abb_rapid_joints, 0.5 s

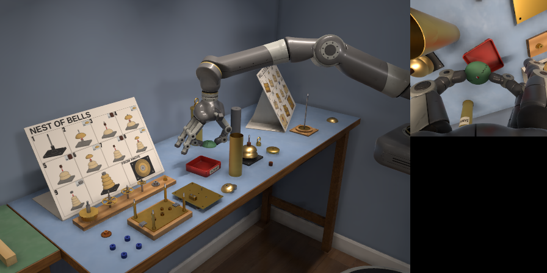R joints -33 60 18 48 -40 86 -48, 627 487 102, 0 3 -100, 36 93 3, 44, tips 0 -37 159, 30 103 172, 0 31 160, -30 109 170. Torso joints 755. Camera -372 1380 701, 69 -61 -39, -66 -75 0
MoveAbsJ [-33.0,60.2,17.9,47.6,-40.0,86.2,-47.9], vmax, fine, tool0;
g_MoveTo 44.5;
Set_thumb [0.0,-36.8,158.9];
Set_index [30.3,102.6,172.3];
Set_middle [0.0,31.0,159.7];
Set_ring [-30.3,108.8,169.5];
Set_torso [755.3];

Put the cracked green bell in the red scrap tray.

MoveAbsJ [-35.5,65.1,15.9,42.5,-38.7,84.8,-36.7], vmax, fine, tool0;
g_MoveTo 29.4;
Set_thumb [0.0,-33.9,157.5];
Set_middle [0.0,26.2,158.3];
Set_ring [-30.3,108.9,169.5];
